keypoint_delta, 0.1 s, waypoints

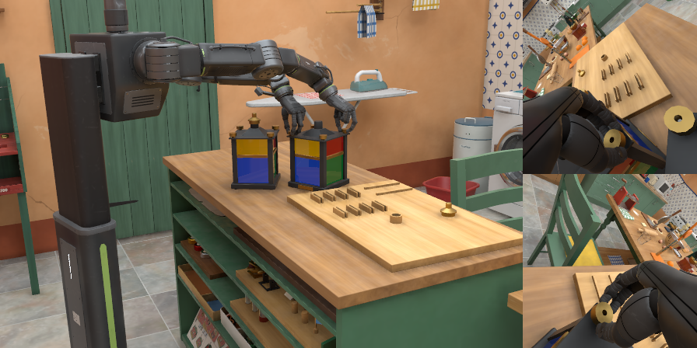R 265 380 1923, 0 100 0, 89 0 -46, 16, tips 8 24 104, 20 54 105, 5 52 105, -8 35 47, -18 35 43. L 87 380 1911, -1 100 0, -59 0 81, 17, tips 12 -23 104, 20 -52 105, 5 -54 105, -8 -36 47, -18 -35 43. Base. Camera 572, -1 26 96, 100 3 0

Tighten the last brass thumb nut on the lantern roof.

R502501502495499501503499497t500499500i500502500m500502500r500499500l500500500 L502500501498501504504501497t500501500i500498500m500498500r500501500l501501501 B500500500
